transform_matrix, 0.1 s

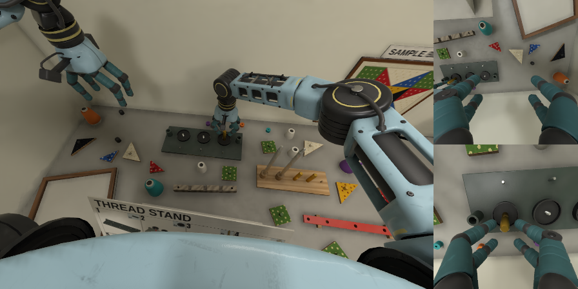R 529 8 68, 0 0 -100, 8 100 0, 28, tips 19 -22 131, 19 22 131, -19 22 131, -19 -22 131. L 434 317 313, 0 -1 -100, 13 99 -1, 80, tips 18 48 131, 19 -48 131, -19 -49 131, -19 48 131. Base. Head 5 59. Camera 122 8 621, 51 4 -86, 9 -100 0
right matrix: -0.996 0.084 -0.003 0.529 0.084 0.996 -0.003 0.008 0.002 -0.003 -1.000 0.068; gripper: 0.028; thumb: 0.019 -0.022 0.131; index: 0.019 0.022 0.131; middle: -0.019 0.022 0.131; ring: -0.019 -0.022 0.131
left matrix: -0.992 0.126 0.003 0.434 0.126 0.992 -0.006 0.317 -0.003 -0.005 -1.000 0.313; gripper: 0.080; thumb: 0.018 0.048 0.131; index: 0.019 -0.048 0.131; middle: -0.019 -0.049 0.131; ring: -0.019 0.048 0.131
base: 0.000 0.000 0.000
head: 0.085 1.028

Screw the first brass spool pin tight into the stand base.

right matrix: -0.929 -0.369 -0.002 0.527 -0.369 0.929 -0.005 0.017 0.004 -0.004 -1.000 0.068
left matrix: -0.992 0.127 0.003 0.434 0.127 0.992 -0.005 0.317 -0.003 -0.005 -1.000 0.313; gripper: 0.081; middle: -0.019 -0.048 0.131
